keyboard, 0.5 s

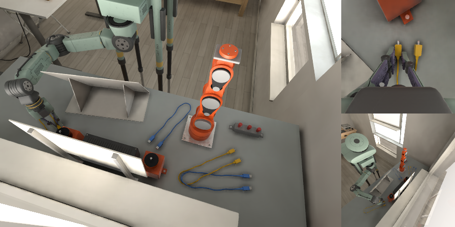R -544 836 427, 17 97 -17, -70 0 -71, 15. Base. Camera 860, 2 86 51, 100 -3 0

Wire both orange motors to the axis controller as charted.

> d12 r65 w9 k1 q2 x14
